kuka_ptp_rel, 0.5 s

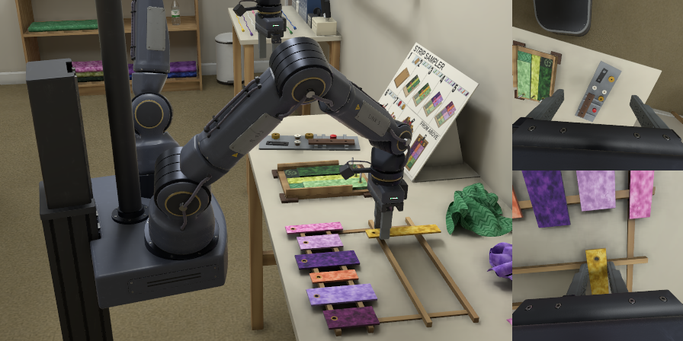R joints 11 36 13 96 -35 53 31, 489 -240 892, 0 0 -100, 18 98 0, 31. L joints -11 8 -18 84 -17 86 -6, 421 339 1127, 0 0 -100, 0 100 0, 110. Torso joints 507. Base. Camera -131 -1337 1629, 26 86 -43, 95 -30 -1

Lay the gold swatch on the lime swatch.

R: PTP_REL {A1 -0.80, A2 -3.60, A3 1.12, A4 -1.69, A5 2.35, A6 5.19, A7 -1.67}
R: GRIP(26.0)
L: PTP_REL {A1 0.01, A2 0.05, A3 0.00, A4 -0.05, A5 0.01, A6 0.01, A7 0.00}
